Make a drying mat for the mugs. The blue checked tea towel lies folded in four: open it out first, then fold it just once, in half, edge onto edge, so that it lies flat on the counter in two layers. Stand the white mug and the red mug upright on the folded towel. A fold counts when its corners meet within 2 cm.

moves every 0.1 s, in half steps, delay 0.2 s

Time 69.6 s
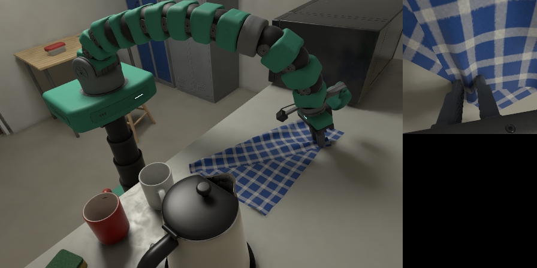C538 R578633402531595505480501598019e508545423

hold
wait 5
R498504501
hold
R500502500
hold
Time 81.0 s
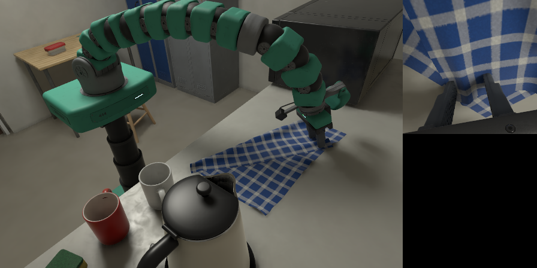C538 R577632402529596504480502598038e508545423

hold
hold
R496480499500496500497
R490466497498490501492
R485472494499480503500
R481490494499472504495
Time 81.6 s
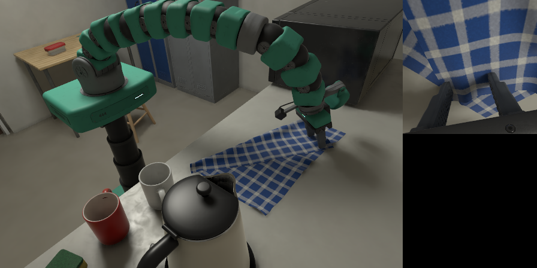C538 R577631403529596505479502598047e507543423

R477500489499470504500
R477498489499470503497
R482506491499474503500
R487516492501482502500
R492518496501490502500
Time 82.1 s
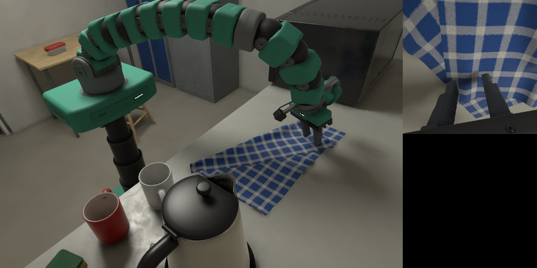C538 R572629400525596509456503590034e505542419

R496514499
hold
hold
R498498501
hold
